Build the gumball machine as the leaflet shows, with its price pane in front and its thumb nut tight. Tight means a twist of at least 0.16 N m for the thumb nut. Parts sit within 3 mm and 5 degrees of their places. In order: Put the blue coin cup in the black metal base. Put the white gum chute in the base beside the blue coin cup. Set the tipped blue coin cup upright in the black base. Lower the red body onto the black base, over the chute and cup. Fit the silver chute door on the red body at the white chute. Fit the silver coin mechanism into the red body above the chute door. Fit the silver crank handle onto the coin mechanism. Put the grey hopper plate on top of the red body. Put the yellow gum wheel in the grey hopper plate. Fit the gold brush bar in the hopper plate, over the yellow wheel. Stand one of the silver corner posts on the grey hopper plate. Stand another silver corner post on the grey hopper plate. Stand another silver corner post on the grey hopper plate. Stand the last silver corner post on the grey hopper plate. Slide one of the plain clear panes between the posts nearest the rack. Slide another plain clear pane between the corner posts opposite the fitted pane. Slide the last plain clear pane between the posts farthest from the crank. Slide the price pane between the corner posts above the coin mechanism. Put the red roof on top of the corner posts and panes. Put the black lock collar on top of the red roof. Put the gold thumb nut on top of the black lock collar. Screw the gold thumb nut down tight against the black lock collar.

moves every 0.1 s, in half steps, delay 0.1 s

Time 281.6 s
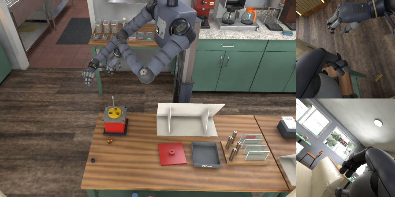C541 R390749591483561422496421439027t515526624i524568625m507567625r490540566l479540559e452698679 L440726597523596514594474520044t515483624i523425626m506424625r490459566l479461560e492688525

B500500424
B500500422
L501500502 B500500420
B500500418
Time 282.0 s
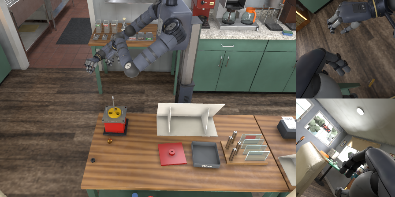C541 R387749629465561429481421442027t515526624i524568625m507567625r490540566l479540559e468698700 L437726623526596508597474497044t515483624i523425626m506424625r490459566l479461560e470688541

B500500417
B500500417
B500500417
B500500417
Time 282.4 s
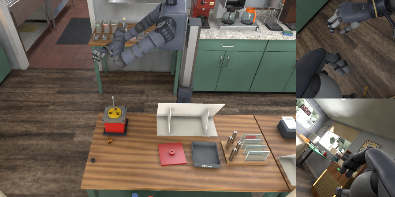C541 R393749670448561440467421449027t515526624i524568625m507567625r490540566l479540559e490698718 L441726651527596501593474473044t515483624i523425626m506424625r490459566l479461560e452688564

L500498500 B500500418
B500500420
B500500422
B500500425
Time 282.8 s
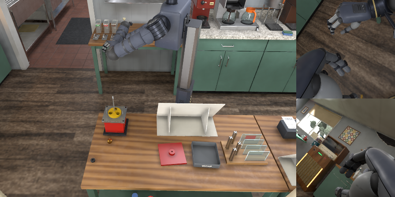C541 R410749707435561454455421458027t515526624i524568625m507567625r490540566l479540559e515698729 L451726677527596494583474451044t515483624i523425626m506424625r490459566l479461560e440688589

B500500429
B500500433
L500500497 B500500436
B500500440
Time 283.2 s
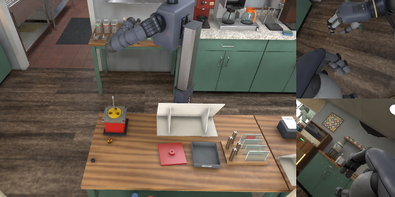C541 R431749734427561469448421469027t515526624i524568625m507567625r490540566l479540559e538698734 L465726696525596489571474434044t515483624i523425626m506424625r490459566l479461560e436688613

B500500446
R499498498 B500500452
B500500457
B500500462
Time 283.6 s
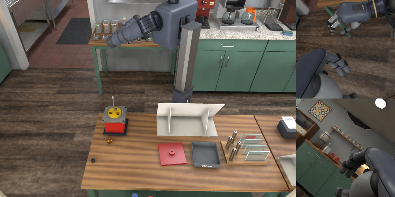C541 R449749750423561481444421477027t515526624i524568625m507567625r490540566l479540559e555698734 L477726708523596485560474424044t515483624i523425626m506424625r490459566l479461560e435688630

R499500498 B500500469
L499500498 B500500475
B500500481
R499500498 B500500488
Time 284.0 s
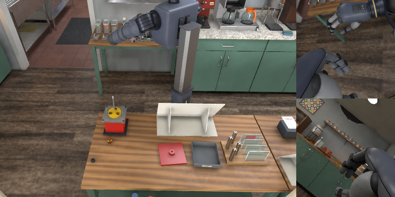C541 R460749758422561487442421482027t515526624i524568625m507567625r490540566l479540559e564698733 L484726713522596484554474420044t515483624i523425626m506424625r490459566l479461560e436688639

R497500497
B504500499
B512500500
L496500501 B521500500
